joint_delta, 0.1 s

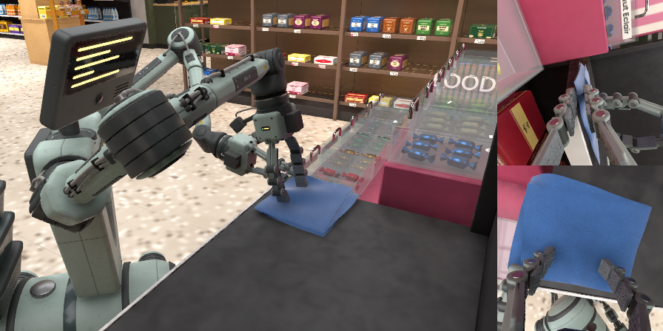R joints 144 47 -119 109 112 -94 98, 494 -240 973, 18 -18 -97, -71 -70 0, 77. L joints 125 20 -123 127 -5 -47 40, 524 -153 957, 65 -75 -14, 9 -11 99, 12. Torso joints 232. Camera 243 -920 1350, 21 89 -41, 97 -24 -1

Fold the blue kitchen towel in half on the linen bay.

R498502499502499503500499 L495493502489500503500501
